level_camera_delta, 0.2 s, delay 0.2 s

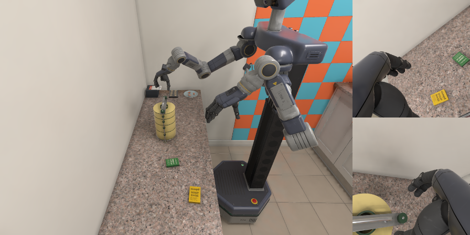R -100 522 1056, 0 100 0, -84 0 54, 70, tips 15 5 125, 24 91 125, 7 89 125, -10 40 66, -21 39 60. L 173 437 606, 0 100 0, 100 0 -3, 96, tips 15 12 123, 21 -106 124, 4 -106 125, -13 -107 122, -28 -104 102. Base. Camera 872, -2 58 81, 100 3 0

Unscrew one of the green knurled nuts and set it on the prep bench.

R503525528501531500475t500509500i500489500m500491500r499500500l501500500 L500500500 B500500500
